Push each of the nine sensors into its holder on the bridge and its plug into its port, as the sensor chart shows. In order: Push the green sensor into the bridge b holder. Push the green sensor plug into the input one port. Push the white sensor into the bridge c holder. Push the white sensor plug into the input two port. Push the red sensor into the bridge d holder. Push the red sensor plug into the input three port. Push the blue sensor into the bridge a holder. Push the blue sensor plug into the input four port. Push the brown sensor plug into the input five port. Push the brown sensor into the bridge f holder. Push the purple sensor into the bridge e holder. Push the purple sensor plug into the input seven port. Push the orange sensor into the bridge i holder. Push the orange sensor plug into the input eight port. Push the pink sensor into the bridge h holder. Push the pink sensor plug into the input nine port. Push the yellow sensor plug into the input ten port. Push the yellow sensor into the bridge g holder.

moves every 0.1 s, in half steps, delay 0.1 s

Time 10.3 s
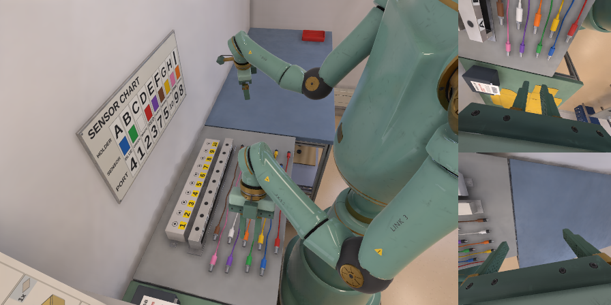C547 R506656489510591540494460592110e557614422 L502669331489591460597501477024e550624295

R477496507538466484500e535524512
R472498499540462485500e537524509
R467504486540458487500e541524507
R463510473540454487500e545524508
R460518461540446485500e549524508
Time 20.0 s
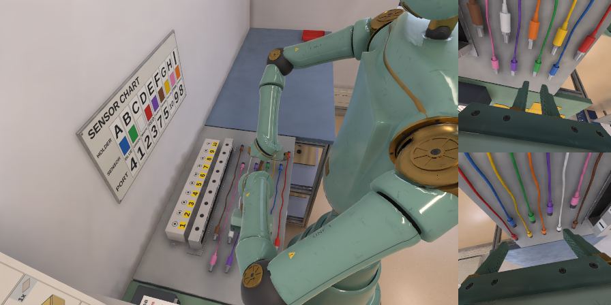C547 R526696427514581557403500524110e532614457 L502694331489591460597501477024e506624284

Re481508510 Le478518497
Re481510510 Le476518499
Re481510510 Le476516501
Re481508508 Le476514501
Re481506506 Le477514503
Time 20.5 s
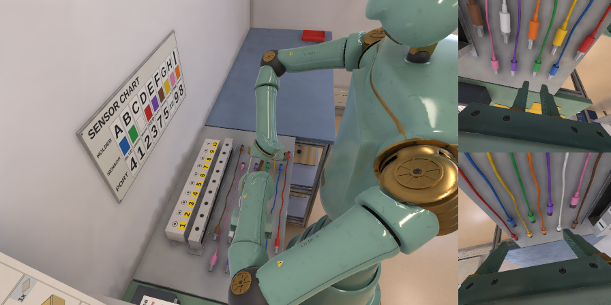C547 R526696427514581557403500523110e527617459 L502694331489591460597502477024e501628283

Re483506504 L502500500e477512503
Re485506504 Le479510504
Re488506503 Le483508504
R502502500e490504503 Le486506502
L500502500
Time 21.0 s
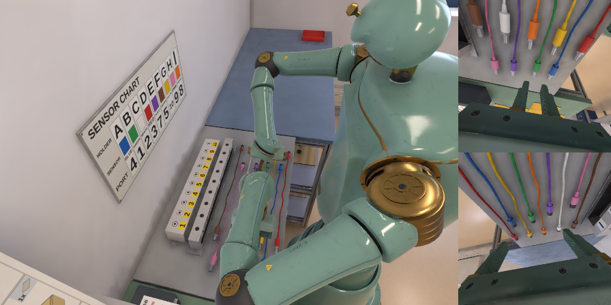C547 R526696427514581557403500524110e524619461 L502694331489591460597502477024e496631283

Re494504499 Le494504503
hold
hold
hold
hold
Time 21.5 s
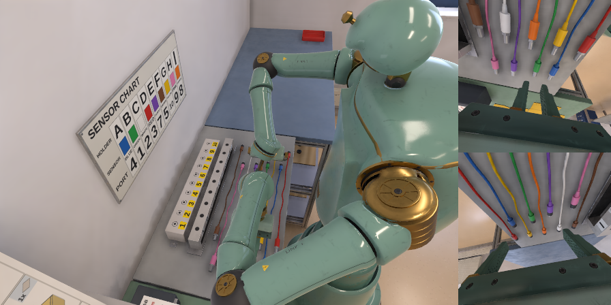C547 R526696427514581557403501524110e523619460 L502695331489591459597501477024e495631284

R500500500500500500460
R500500500500500500460 L502500500
R500500500500500500460 L502500498
R502500500500500500460
R502500500500500502468
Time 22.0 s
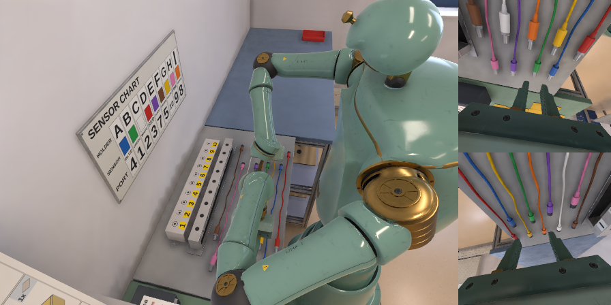C547 R526696427514581557403501524052e523619460 L502695331489591459597501477024e495631284

hold
R500500500500500500500
R500504500 L502502500
R500506500 L500506500
R502512500 L500512500
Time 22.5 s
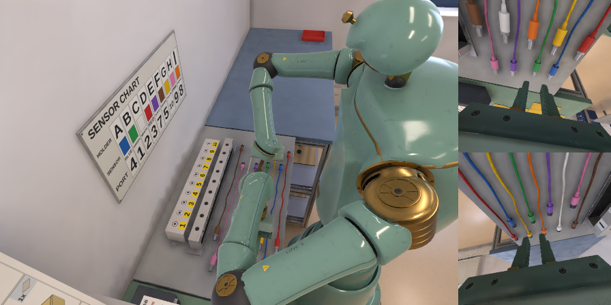C547 R526696427514581557403500524020e523620461 L502695331489591459597501477024e495631283

R502518502 L502518500
R503522504 L502524500
R502524504 L500526500
R500528502 L500528500
R498528502 L502530500
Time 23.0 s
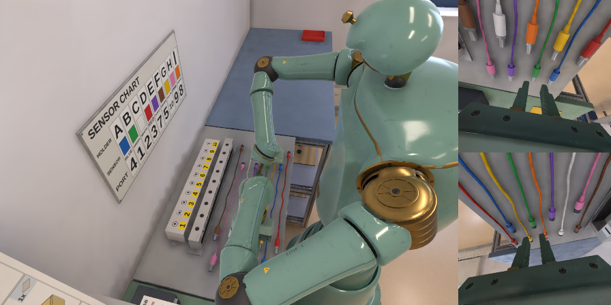C547 R526701428514581557403500524020e524623461 L502700331489591459597501477024e497635284

R500528504 L504530500
R500528504 L504526502
R502526502 L502524502
R502520500 L500520500e510520499
R502514500 L500514498
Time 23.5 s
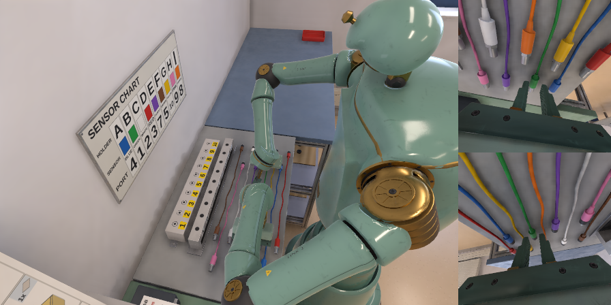C547 R526709429514581557403500524020e526630460 L502708331489591459597501477024e499642284

R500508500 L500508498
L500504500
hold
hold
hold
hold
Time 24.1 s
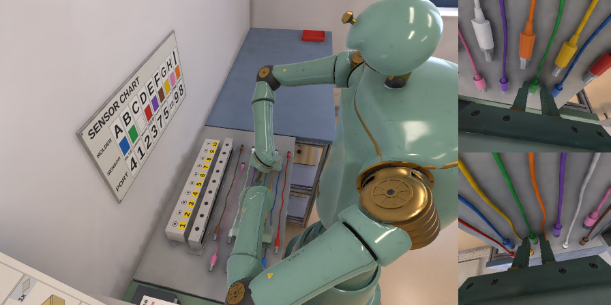C547 R526711429514581557403500524020e526631460 L502710331489591459597501477024e500643284

hold
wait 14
R502500500500500500480 L502500500498500500476
hold
hold
R500500500
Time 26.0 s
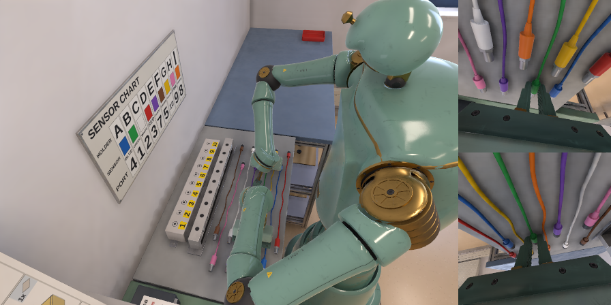C547 R526711429514581557403500524012e526631460 L502710331489590459597501477014e500643284

hold
hold
hold
R500490500 L500490500502500500500
R500482498498500502500e501492508 L500482502504500502500
R500476496 L500478504506498503500
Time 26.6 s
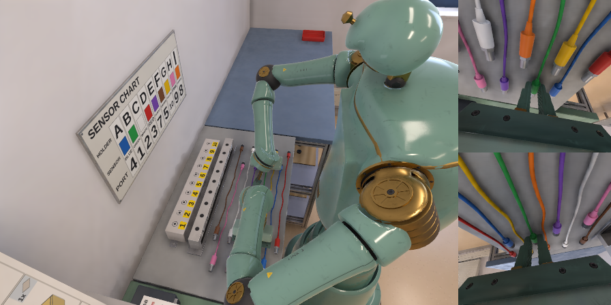C547 R526709429514581557403500523012e526630461 L502708331489591460597502477014e500642284

R500474496496502502500 L502478504506496501500
R497474492494502501500 L500476504508496501500
R497472490492502503500 L499476506510494503500
R497472490489502505500 L499476506514492504500
R495472489487502506500 L500476504516492504500
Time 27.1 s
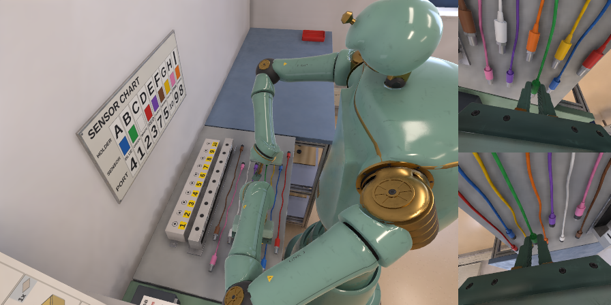C547 R525703427513584552403499525012e526626463 L502703333488593466598505481014e499639281

R492472487483502506500 L496476503517492506500
R488472482481502508500 L494476503519490506500
R481468477479504509500 L488476503519490506500
R473466473477504509500 L484474502522490505500
R464466467475504509500e514500518 L479474504524488505500
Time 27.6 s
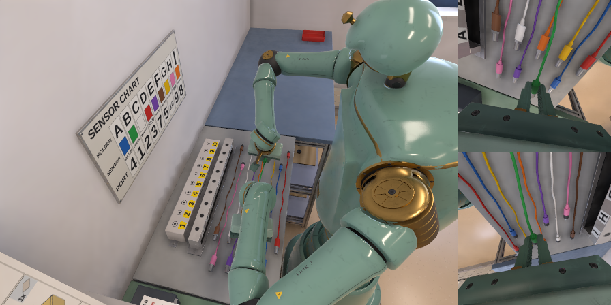C547 R521694421507594535404497528012e529621470 L499696333485597483599513492014e503635271

R458466463475502509500 L473476505523488507500
R451466458474502511500 L471478507523488507500
R445466455474504511500 L469478506523488507500
R439468452472504511500 L467480506525488507500
R436472450472504513500 L469480506525488507500
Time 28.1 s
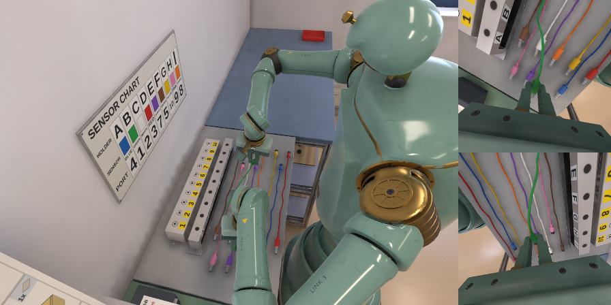C547 R507685410500599512405496532012e530622472 L491690335480598502598519507014e509632262

R434478448472504513500 L471482507525488507500
R436484448470504512500e500532486 L473484507525486509500
R438492450470504512500 L477490507525486507500
R437496452470504512500 L481490508525488507500
R434496450472504513500 L483492506525488507500
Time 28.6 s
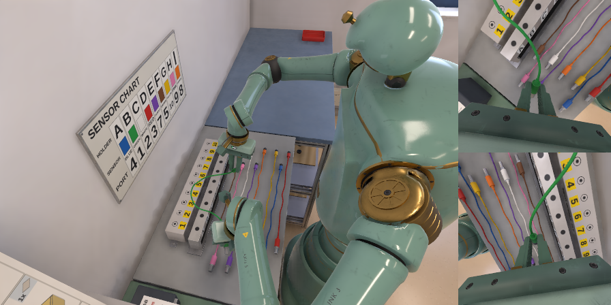C547 R490682396490599486407495537012e530629468 L484686337472594521595522524014e515631254

R430498447472504513500 L485494504527486509500
R428500447470504514500 L485496504527486509500
R424502446470504514500 L485496504525488507500
R422502448472504513500 L485494504525488507500
R423502450472504513500 L485494504525488507500
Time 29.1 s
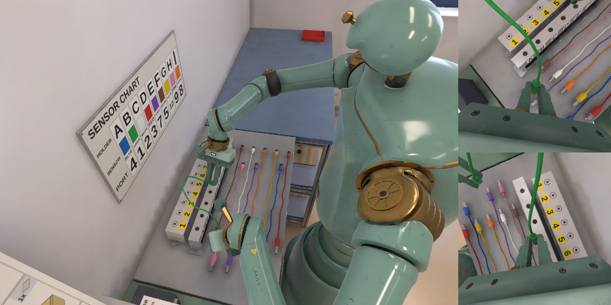C547 R470682382479590462409496541012e528637458 L480685338462584538589522540014e523630248

R429500451472504513500 L487496505525488507500
R437500454472506513500 L489496505523488507500
R445500457474506513500 L489496505523488507500
R452500460474504513500 L489496505523488507500
R464500463474504511500 L492498503523488507500
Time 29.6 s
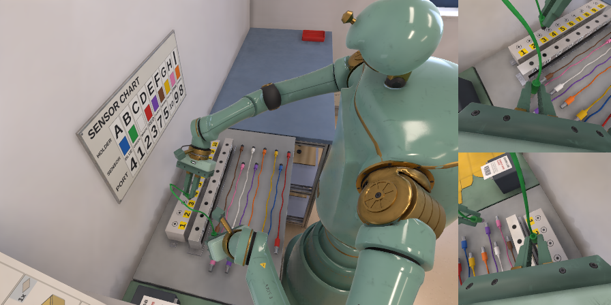C547 R454681370469576443411498545012e527644448 L477685339452572551583517554014e528629245

R474502467476504511500 L492498503523488507500
R477504471479504509500 L492498503521490507500
R481510476483502508500 L492498503519490506500
R483512476485502506500 L494498503519490506500
R486514480489502505500 L496496502520490504500
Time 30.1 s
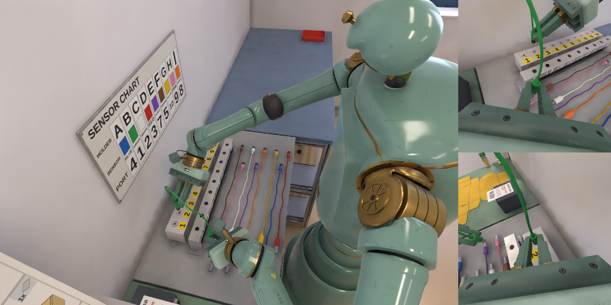C547 R447683362463562431412500547012e529649441 L475685339443558558576510564014e532632244

R488514482494502503500 L496496502518490504500
R490516485496500502500 L496498502517492506500
R492516487498500502500 L498498504515492506500
R495514489 L498498502514492504500
R497512490 L498498502514492504500
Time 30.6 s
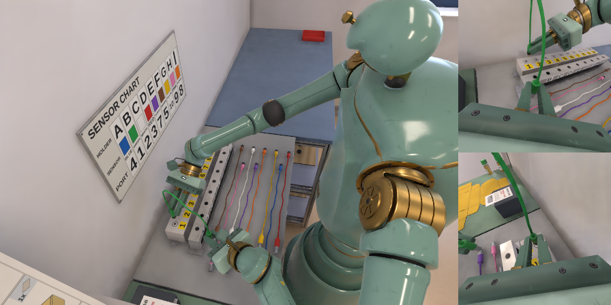C547 R444687358461559429412500548012e528650435 L474684340436547561570503571014e537637244

R497508492 L500500502512494503500
R498504496
hold
L500498502
hold
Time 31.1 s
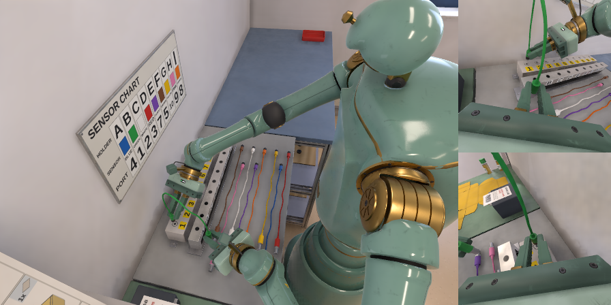C547 R444688357461559429412500548012e528650433 L473684340434543562568500573014e539639244

L500498500502500500500
hold
L502500500
hold
R500500500
R500502500
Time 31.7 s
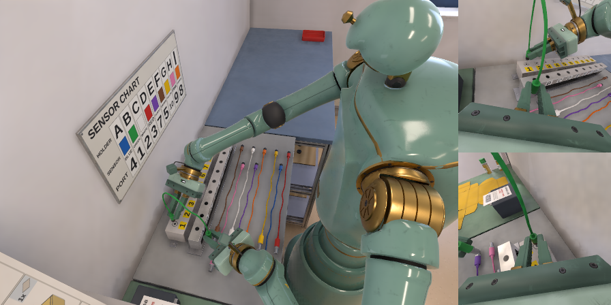C547 R444689357461559429412500548012e528650433 L473684340434542562568499573014e539640244

R500506500498500500500
R502508500
R502506500
R502506500
R502508500
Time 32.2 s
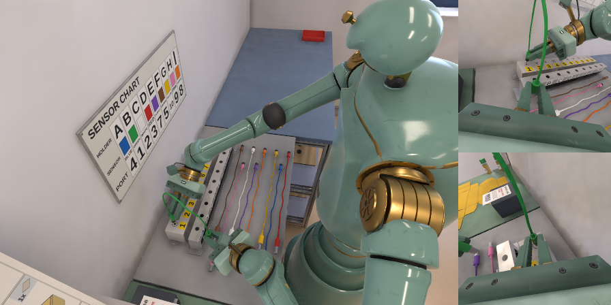C547 R444690357461559429412500548012e529651432 L473684340434542562568499573014e539640244

R500508500
R500506500
R500506500
R500506500
R498506502
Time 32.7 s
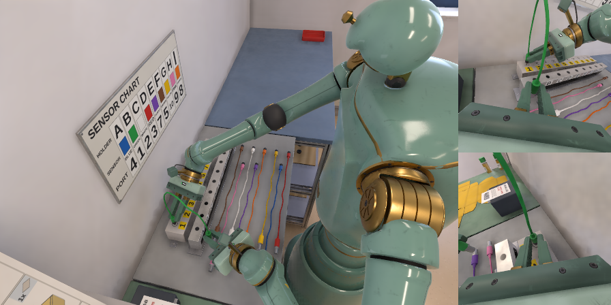C547 R444692357462558428412501547012e529651431 L473684340434542562568499573014e539640244

R498508500
R498508500
R498510502
R498512502
R498514502
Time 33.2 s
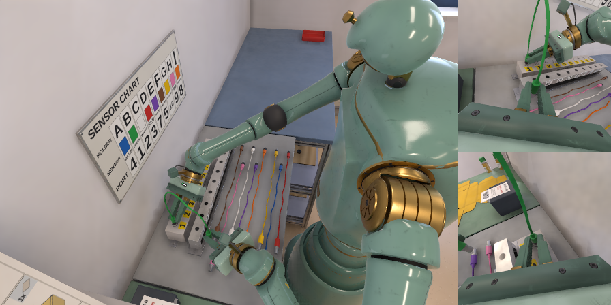C547 R444693357462558428412501548012e529652431 L474684340434542562568499573014e539640244

R500500500500500500500
R498498500502500500500
hold
hold
hold
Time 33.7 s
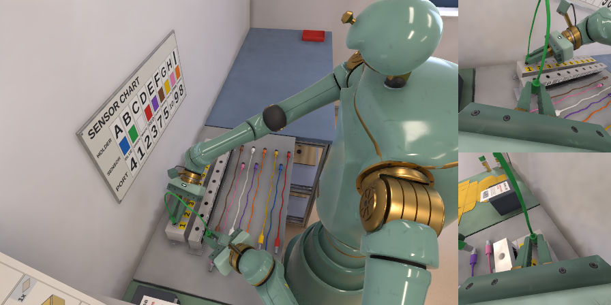C547 R444693357462559428412501547012e529652431 L473684340434542562568499573014e539640244

hold
R498498502
R500504502500502500500
R500510502
R500514502
R500518502502500500500
R500518502
